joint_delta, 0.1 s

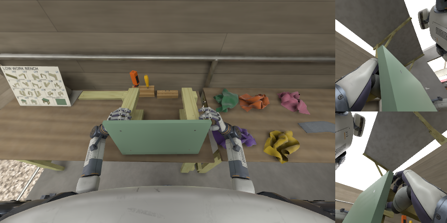R joints 0 10 9 89 136 -90 -75, 414 -150 254, 1 100 0, 19 0 98, 41, tips 15 10 124, 23 78 122, 5 54 110, -12 94 122, -26 90 109. L joints 2 13 10 85 140 -93 -75, 416 182 249, -1 -100 2, -19 -2 -98, 37, tips 12 -13 125, 23 -65 124, 5 -67 122, -13 -88 122, -27 -86 110. Torso joints 756. Base. Head 0 52. Camera 127 1 701, 61 0 -79, 0 -100 0

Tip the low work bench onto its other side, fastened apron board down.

R499495496500497500497518t500498500i498506503m499527514r500500499l499507497 L496498494522491517506524t503510499i499481501m500483502r500488500l499482493 B500500500 E499500
